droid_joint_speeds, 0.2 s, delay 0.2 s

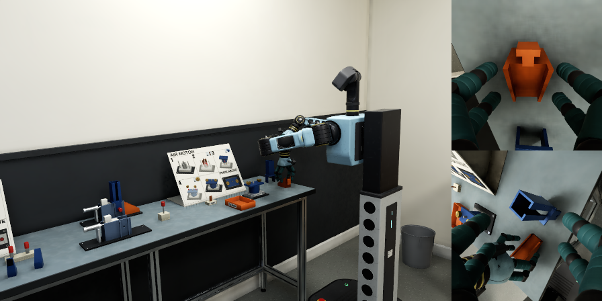R joints 79 36 -73 86 -81 63 -61, 570 -32 206, 18 63 -75, 33 -76 -56, 72, tips 19 -44 131, 19 44 131, -19 44 131, -19 -44 131. L joints 75 25 -88 95 -104 87 150, 455 53 47, 0 0 -100, 17 99 0, 59, tips 19 38 131, 19 -37 131, -19 -37 131, -19 37 131. Torso joints 693. Base. Camera -897 1587 579, 77 -62 -17, -63 -77 -4

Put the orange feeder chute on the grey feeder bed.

[-0.12, 0.01, 0.05, 0.04, -0.03, -0.12, -0.70, 0.38, 0.000, 0.005, 0.003, 0.000, -0.005, -0.001, 0.000, -0.005, 0.001, 0.000, 0.005, 0.001, -0.03, 0.00, -0.02, -0.02, -0.03, -0.03, 0.00, 0.48, 0.000, 0.000, 0.000, 0.000, 0.000, 0.000, 0.000, 0.000, 0.000, 0.000, 0.000, 0.000, 0.000, 0.000, 0.000, 0.00]
